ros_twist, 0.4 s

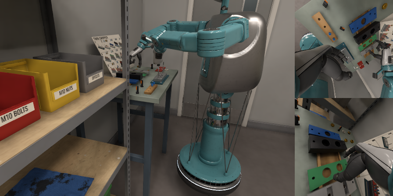R 597 -124 922, 0 0 -100, 84 54 0, 45, tips 15 6 124, 15 89 125, 6 44 74. L 429 78 1042, 0 -100 0, 0 0 100, 40, tips 15 -19 124, 24 -74 125, 6 -74 125. Base. Camera 403 1172 1210, 7 -92 -37, -100 -8 3

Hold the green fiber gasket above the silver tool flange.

right_twist: {linear: {x: 0.000, y: -0.003, z: -0.031}, angular: {x: 0.00, y: 0.00, z: -0.61}}
right_gripper: {position: 0.027}
right_thumb: {thumb_x: 0.000, thumb_y: 0.013, thumb_z: 0.000}
right_index: {index_x: 0.000, index_y: -0.014, index_z: 0.001}
right_middle: {middle_x: 0.000, middle_y: 0.000, middle_z: 0.000}
left_twist: {linear: {x: 0.000, y: 0.000, z: 0.000}, angular: {x: 0.00, y: 0.00, z: 0.00}}
left_gripper: {position: 0.040}
left_thumb: {thumb_x: 0.000, thumb_y: 0.000, thumb_z: 0.000}
left_index: {index_x: 0.000, index_y: 0.000, index_z: 0.000}
left_middle: {middle_x: 0.000, middle_y: 0.000, middle_z: 0.000}
cmd_vel: {linear: {x: 0.000, y: 0.000}, angular: {z: 0.000}}
